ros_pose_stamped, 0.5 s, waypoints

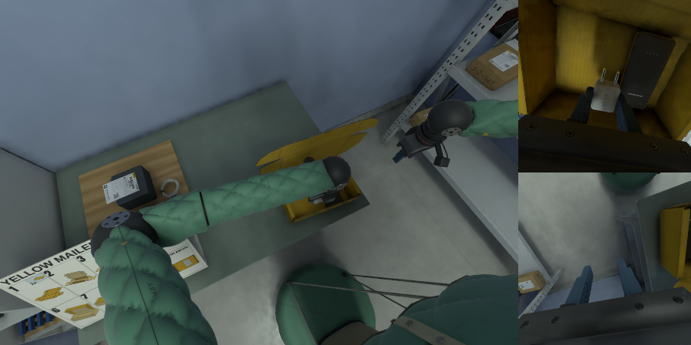R 431 -371 951, 0 0 -100, 13 99 0, 40. L 459 -80 868, 0 0 -100, -13 -99 0, 35. Base. Camera 323 188 1655, 36 -15 -92, -46 -89 -3
right_pose: {position: {x: 0.4313, y: -0.3713, z: 0.9512}, orientation: {x: 0.066, y: 0.998, z: 0.000, w: 0.001}}
right_gripper: {position: 0.0397}
left_pose: {position: {x: 0.4594, y: -0.0801, z: 0.8677}, orientation: {x: -0.998, y: 0.067, z: 0.001, w: 0.001}}
left_gripper: {position: 0.0348}
base: {forward: 0.0000, left: 0.0000, turn_left: 0.000}

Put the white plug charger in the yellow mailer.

right_pose: {position: {x: 0.4314, y: -0.3719, z: 0.9509}, orientation: {x: 0.065, y: 0.998, z: -0.001, w: 0.001}}
left_pose: {position: {x: 0.4583, y: -0.0813, z: 0.8279}, orientation: {x: -0.998, y: 0.068, z: 0.000, w: 0.001}}
left_gripper: {position: 0.0251}
